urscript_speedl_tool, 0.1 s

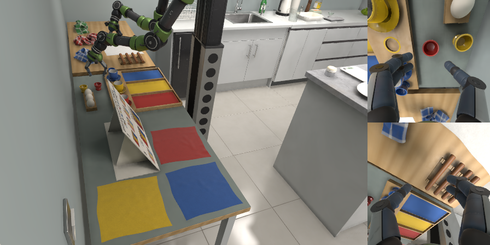R -447 707 1880, 1 100 0, 48 0 88, 70, tips 0 -44 146, 12 43 147, -12 43 147. L -485 778 1504, 0 100 0, -97 0 -25, 63, tips 0 41 145, 12 -40 147, -12 -39 147. Base. Camera 1685, 5 60 80, 100 -8 0

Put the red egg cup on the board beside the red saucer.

speedl(in_tool([0.000, 0.000, 0.000, 0.00, 0.00, 0.00]), a=5) # right
rq_move(114) # right
set_thumb([0.000, 0.000, 0.000]) # right
set_index([0.000, 0.000, 0.000]) # right
set_middle([0.000, 0.000, 0.000]) # right
speedl(in_tool([0.005, 0.006, 0.064, 0.04, -0.03, -0.07]), a=5) # left
rq_move(125) # left
set_thumb([0.000, 0.000, 0.000]) # left
set_index([0.000, 0.000, 0.000]) # left
set_middle([0.000, 0.000, 0.000]) # left
set_base([0.000, 0.000, 0.00])
